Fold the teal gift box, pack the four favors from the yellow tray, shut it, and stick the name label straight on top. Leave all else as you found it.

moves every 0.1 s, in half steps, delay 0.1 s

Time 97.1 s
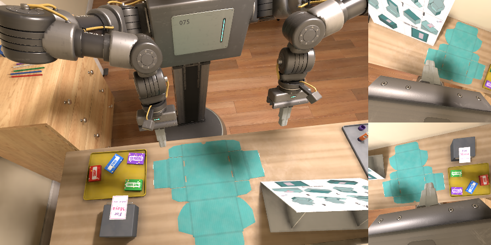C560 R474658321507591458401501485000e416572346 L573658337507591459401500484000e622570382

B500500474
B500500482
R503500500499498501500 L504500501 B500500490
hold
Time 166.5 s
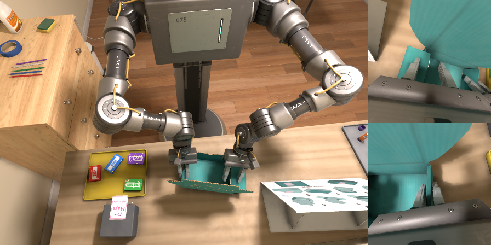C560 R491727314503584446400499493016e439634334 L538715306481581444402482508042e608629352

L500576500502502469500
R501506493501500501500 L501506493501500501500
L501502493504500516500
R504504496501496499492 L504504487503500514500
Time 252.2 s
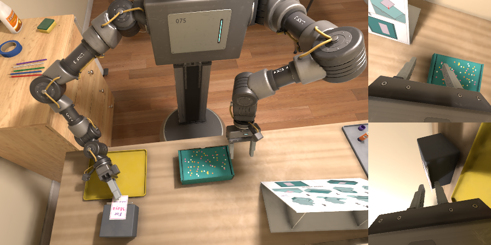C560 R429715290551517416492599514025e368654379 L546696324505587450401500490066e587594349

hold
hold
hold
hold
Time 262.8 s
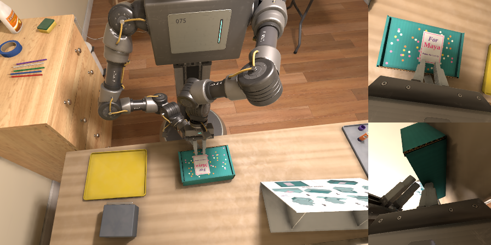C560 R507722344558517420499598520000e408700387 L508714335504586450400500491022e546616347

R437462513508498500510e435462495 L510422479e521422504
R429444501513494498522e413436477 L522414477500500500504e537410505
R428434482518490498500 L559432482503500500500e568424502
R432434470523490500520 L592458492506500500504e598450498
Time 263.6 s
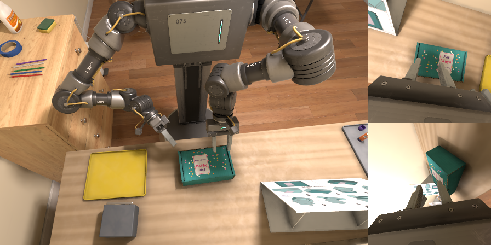C560 R481701339564532430497592540038e375667378 L531693330504588452400500492044e572594348

R420448453520500503500 L609480500506500500500
R423452453520500503504 L605478499506500500500
R437462461517500503500 L583482501
R457474475513500501500 L555488501503498500500e563490528
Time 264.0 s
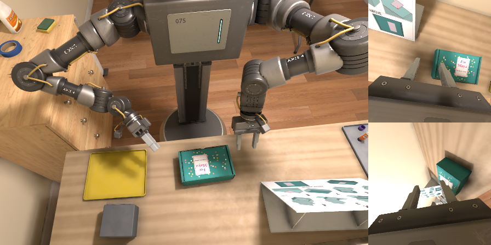C560 R465690329563542435496586551050e360637381 L553688330503590456400500492048e599591353

R476486485508500500500 L530492498e531492517
R487494490 L513494498501500499505e516494510
R496498496 Le506496503
hold
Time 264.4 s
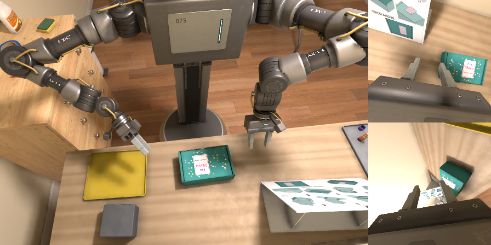C560 R459686326563546438496582557050e357630385 L561686330503590457400500492048e608590357

hold
L501502501500500500497
hold
hold
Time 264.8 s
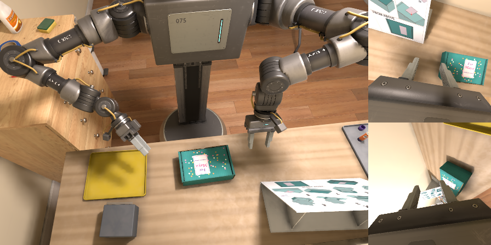C560 R459686326563546438496582557050e357630385 L561686330503590457400500492053e609590357

hold
hold
hold
hold
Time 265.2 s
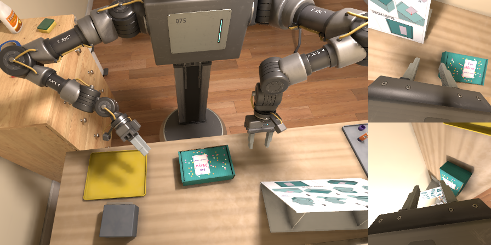C560 R459686326563546438496582557050e357630385 L561687330503590457400500492050e609590357

hold
hold
hold
hold
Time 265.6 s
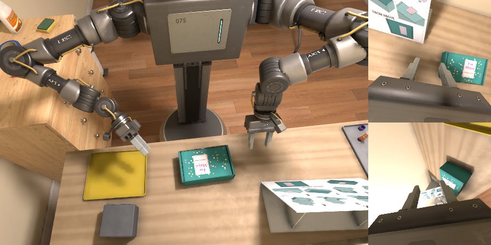C560 R459686326563546438496582557050e357630385 L561687330503590457400500492050e609590357

done
